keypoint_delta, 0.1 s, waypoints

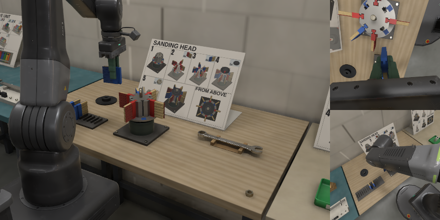R -172 383 1113, 0 100 0, -32 0 -95, 11. Base. Camera 603, 0 42 91, 100 -1 0

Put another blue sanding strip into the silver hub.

R516500491491501491507501510 B501499500
